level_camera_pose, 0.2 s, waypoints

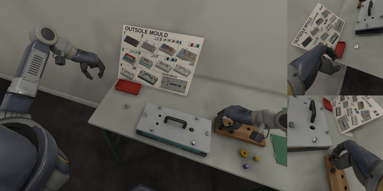R 345 553 292, -2 100 4, -54 -4 84, 12, tips 15 34 123, 23 61 125, 6 60 125, -10 42 57, -22 41 52. L -222 443 485, 0 100 0, -91 0 -42, 24, tips 15 -27 125, 23 -66 125, 7 -66 125, -10 -40 66, -21 -39 59. Base. Camera 606, 0 77 64, 100 0 0
R586638323498600504446496584012t500500500i500500500m500500500r500500500l500500500 L445611371500600500409500458024t500500500i500500500m500500500r500500500l500500500 B500500500

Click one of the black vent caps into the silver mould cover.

R572623325497600503433496574000t501505499i499497499m500499499l501500500 L444611371500600500409500459024t500501500r500500499l500500499 B500501500
